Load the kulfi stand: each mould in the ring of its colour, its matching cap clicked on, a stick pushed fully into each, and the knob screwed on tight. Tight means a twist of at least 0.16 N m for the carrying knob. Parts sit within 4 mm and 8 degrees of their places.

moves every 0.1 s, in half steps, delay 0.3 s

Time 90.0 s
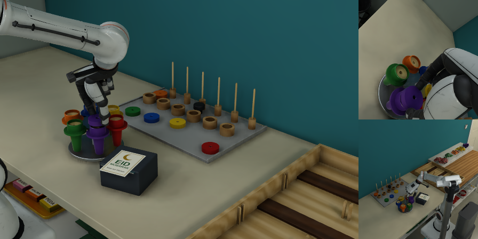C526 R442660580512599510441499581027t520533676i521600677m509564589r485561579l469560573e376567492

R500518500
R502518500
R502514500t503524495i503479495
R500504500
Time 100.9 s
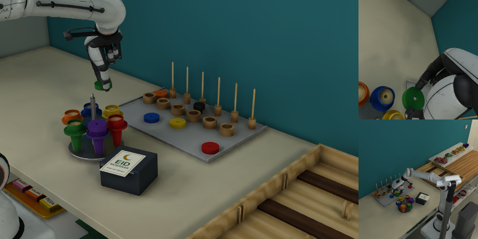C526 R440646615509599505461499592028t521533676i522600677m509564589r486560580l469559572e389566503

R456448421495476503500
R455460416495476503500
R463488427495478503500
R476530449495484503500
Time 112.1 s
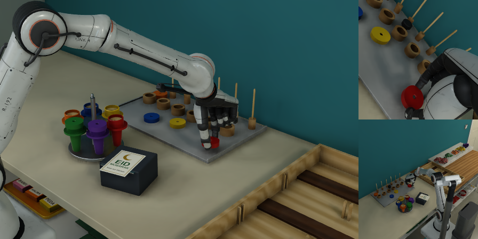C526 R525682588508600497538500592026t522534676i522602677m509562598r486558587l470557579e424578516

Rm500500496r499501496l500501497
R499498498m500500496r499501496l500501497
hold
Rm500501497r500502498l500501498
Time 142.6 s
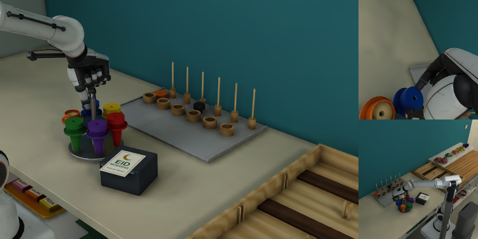C526 R432663613516599500505499600027t520533676i522599677m509564589r486561579l469560572e380566490

R500500498t502525494
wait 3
Rt500512498i501489498
Rt501500500i500499500
Rt500499500i500501500
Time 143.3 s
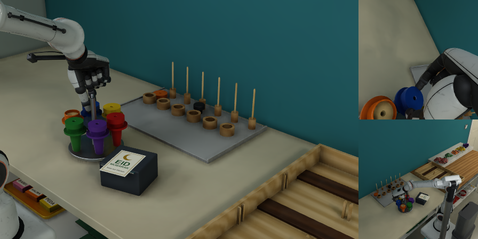C526 R432664613516599500505499600028t520532676i521600677m509564589r486561579l469560572e381566491

Rt500498500i500501500
Rt500498500i500501500
Rt500498500i500502500
Rt500495500i500505500m500499506r500498505l501497503
Rt501496500i500507500m500499508l500498504
Ri500504500m500499508r500498510l501497508
Ri500501500m499500509r500498507l500500505
Rm499499508r500500505l501499503
Rr500500503l500500502
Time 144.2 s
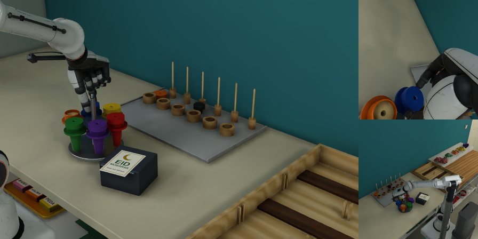C526 R432664613516599500505499600038t520526676i521608678m509563595r486559584l469557576e381566491

Rm500500503r500500503l501500502
Rl500500502
Rr500499502l501500502
R500494498
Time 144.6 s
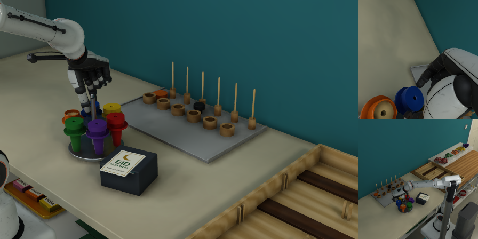C526 R432664613516599500505499600037t521526676i521608678m508562604r486558590l469556580e381566491

R502482500l501500502
R506466508500500498500l500499502
R514452520499498498500l500499501
R527460542499496498500
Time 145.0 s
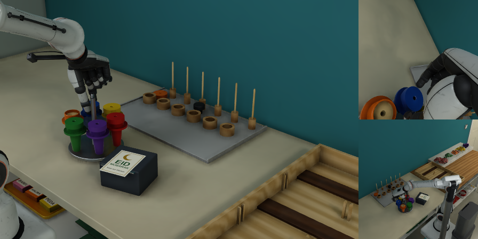C526 R432663613516599500505499600038t521526676i521608678m509562605r486557593l470556583e381566490

R543484568499494496500
R552508581500492494500
R554518582501492494500
R554520582503492495500
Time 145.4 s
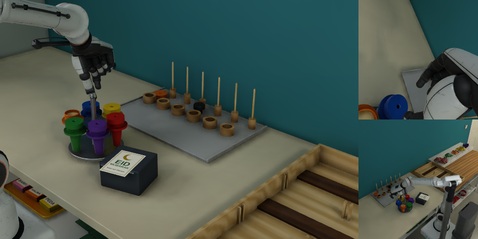C526 R436655620518598500503499600038t521526676i521608678m509562605r486557593l470555585e382566494

R553520584504492493500
R553522584504492493500
R551522583504492493500
R553524584504492493500
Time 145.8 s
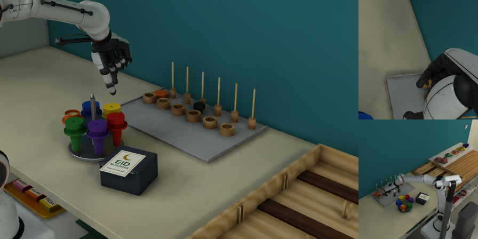C526 R450659641522597500496501600038t521526676i521608678m509562605r486557593l470555585e395569518

R553524584504492493500
R557524585506492493500
R561524584506492493500
R562524582504492493500
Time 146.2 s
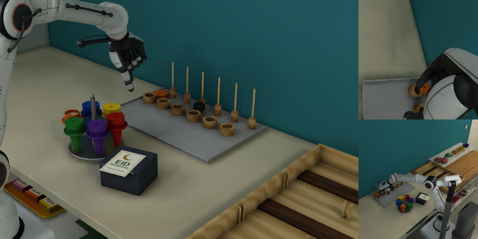C526 R460664658526597501491501600038t521526676i521608678m509562605r486557593l470555585e402575532

R559524587504492491500
R549524583506492493500
R540524570506492493500
R528524546
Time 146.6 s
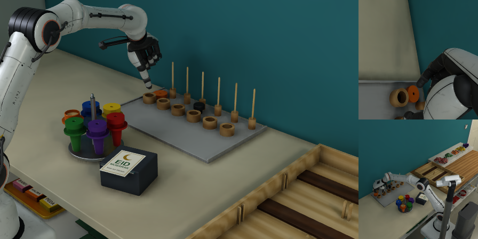C526 R475670679530595503485502599038t521526676i521608678m509562605r486557593l470555585e415594554

R514522520
R505512505
R502502500
R500500498
